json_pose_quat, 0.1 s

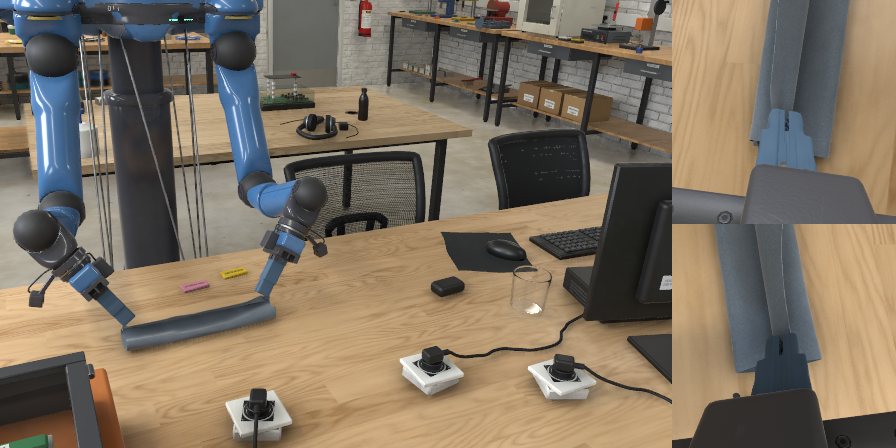R 614 -172 55, 27 57 -78, 94 1 33, 1. L 607 107 55, 27 -57 -77, -94 -1 -33, 1. Camera 1724 -284 696, -83 41 -38, 43 90 4
{"right": {"position": [0.614, -0.172, 0.055], "rotation": [0.097, -0.627, -0.704, -0.321], "gripper": 0.001}, "left": {"position": [0.607, 0.107, 0.055], "rotation": [0.096, 0.633, -0.697, 0.323], "gripper": 0.001}}

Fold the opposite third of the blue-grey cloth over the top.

{"right": {"position": [0.595, -0.172, 0.037], "rotation": [0.086, -0.620, -0.704, -0.335], "gripper": 0.003}, "left": {"position": [0.589, 0.107, 0.037], "rotation": [0.082, 0.626, -0.699, 0.337], "gripper": 0.002}}
